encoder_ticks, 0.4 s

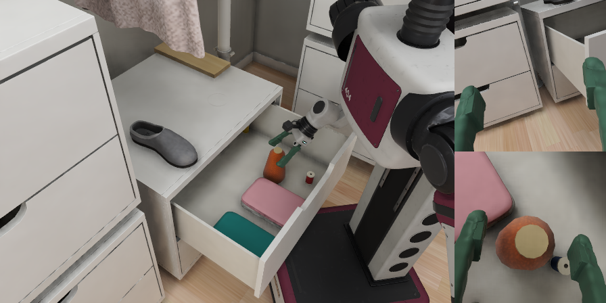R joints -50 13 88 -84 14 -90, 150 -307 121, 63 1 -78, 2 -100 0, 84. L joints -11 43 61 141 -82 62, 299 326 232, 53 -84 -7, -84 -54 3, 100. Torso joints 494. Camera 461 520 1020, -12 -69 -72, -99 15 1
1476,2200,3051,1093,2206,1021,84,1928,2542,2743,3657,1112,2751,100,494

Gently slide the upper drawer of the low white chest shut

1391,2352,3260,804,2259,1427,84,1928,2542,2743,3657,1112,2752,100,494
